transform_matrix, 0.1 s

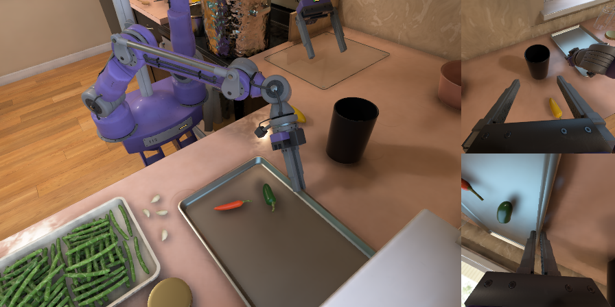R 681 81 21, 65 -25 -72, -2 94 -34, 9. L 513 325 229, 72 -26 -64, -33 -94 0, 80. Camera 959 -267 570, -61 36 -70, 58 81 -8
right matrix: -0.760 -0.016 0.650 0.681 -0.233 0.940 -0.249 0.081 -0.607 -0.341 -0.718 0.021; gripper: 0.009
left matrix: 0.606 -0.333 0.722 0.513 -0.211 -0.943 -0.258 0.325 0.767 0.004 -0.642 0.229; gripper: 0.080

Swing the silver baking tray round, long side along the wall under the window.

right matrix: -0.718 -0.168 0.675 0.659 -0.350 0.926 -0.143 0.085 -0.601 -0.339 -0.724 0.022; gripper: 0.000
left matrix: 0.606 -0.333 0.723 0.513 -0.211 -0.943 -0.257 0.325 0.767 0.004 -0.642 0.229
